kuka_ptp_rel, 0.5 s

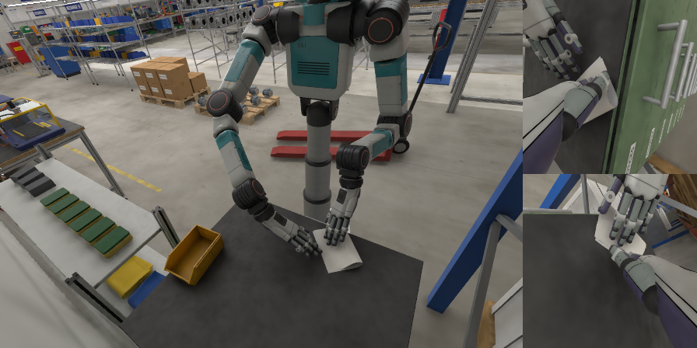R joints 56 8 -94 54 104 -38 -83, 492 108 980, 22 7 -97, -29 96 1, 23, tips 56 104 74, 28 134 98, 5 149 98, -17 141 93, -39 121 81. L joints -15 13 -5 119 -2 -82 -27, 326 260 1009, -14 50 -85, -83 40 38, 27, tips 56 -104 74, 25 -142 90, 3 -150 95, -18 -142 93, -39 -121 80. Torso joints 713. Camera 872 361 1643, -61 -49 -62, -55 83 -12

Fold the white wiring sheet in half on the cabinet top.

R: PTP_REL {A1 2.60, A2 1.96, A3 -1.68, A4 3.30, A5 1.19, A6 0.00, A7 1.93}
R: GRIP(25.7)
R: SET_index({index_x -1.1, index_y 5.2, index_z -5.8})
L: PTP_REL {A1 -0.06, A2 0.01, A3 0.01, A4 -0.11, A5 0.01, A6 0.18, A7 0.02}
L: GRIP(25.9)
L: SET_index({index_x 0.7, index_y 1.2, index_z 1.6})
L: SET_middle({middle_x 1.8, middle_y -0.1, middle_z 1.8})
